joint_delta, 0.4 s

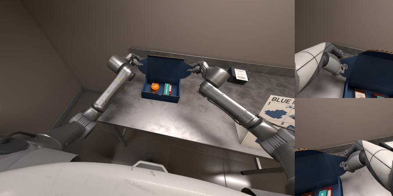R joints 33 41 -44 104 9 -53 106, 737 -158 178, 38 59 -71, 88 -46 10, 0, tips 18 45 133, 27 57 136, 10 59 134, -11 45 62. L joints 26 21 -21 103 11 -61 75, 741 154 180, 36 -60 -72, -90 -44 -9, 0, tips 18 -47 131, 26 -59 134, 7 -60 134, -11 -46 60. Torso joints 788. Base. Camera 128 12 676, 57 10 -81, 17 -99 0

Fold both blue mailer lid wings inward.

R485413518517386319600500t506538478i492477488m495483490r500502498 L486407499505306402628500t503470483i496514493m498518490r500500500
